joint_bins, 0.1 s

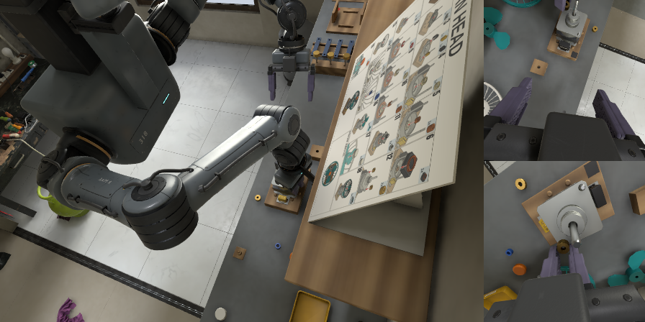R joints 110 11 -112 93 -70 19 9, 485 -29 111, 0 0 -100, 30 95 0, 17. L joints 126 65 -113 127 -58 26 80, 414 190 218, 9 -50 -86, -98 -17 0, 94. Torso joints 456. Base. Camera 631 -364 907, -34 40 -85, 91 36 -20

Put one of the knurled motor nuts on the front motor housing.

127 129 130 129 127 127 166 0 128 128 128 128 128 128 128 255 127 128 128 128
